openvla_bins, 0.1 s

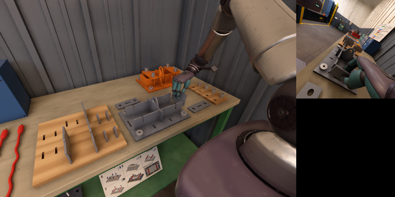R 159 -13 706, -19 92 35, -84 4 -54, 1, tips 15 38 124, 24 54 125, 7 54 125, -10 43 56, -22 42 51. Base. Camera 434, 1 -83 -56

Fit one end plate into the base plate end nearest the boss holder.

126 129 128 129 128 125 0 128 128 128 128 128 128 128 128 128 128 128 128 128 128 128 128 128 128
